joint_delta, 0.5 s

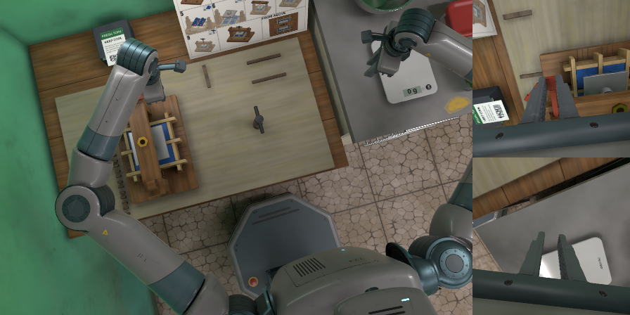R joints 85 54 -75 103 -91 102 -8, 593 -339 165, 0 0 -100, 84 -54 0, 24. L joints 95 38 -86 81 92 -98 -50, 698 280 194, 1 2 -100, -100 5 -1, 17. Torso joints 719. Base. Camera 358 157 1199, 9 -3 -100, -29 -96 0

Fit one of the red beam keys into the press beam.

L497512502495499500483483 B500500500
